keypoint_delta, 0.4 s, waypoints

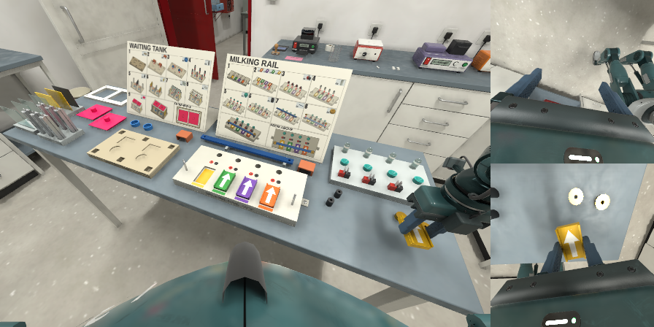R 381 402 191, 0 100 0, 98 0 -20, 39. L -472 268 106, 0 100 0, 98 0 -19, 110. Base. Head 0 45. Camera 474, 0 71 70, 100 0 0

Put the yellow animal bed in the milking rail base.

R500490498510499498491499502 L500500500
